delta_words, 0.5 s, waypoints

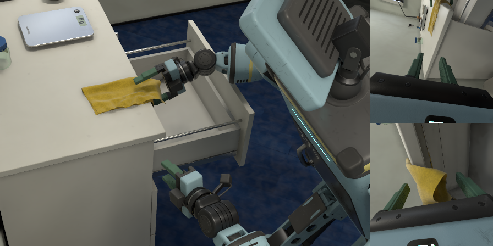R -44 1266 1380, -88 33 -36, 30 95 12, 104. L 32 1165 985, -55 21 81, 12 98 -17, 36. Camera 2064, 5 71 70, 100 -6 0

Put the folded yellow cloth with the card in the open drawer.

R left 17 up 6 near 8 tipaway 1 cw 1 L right 0 tipaway 0
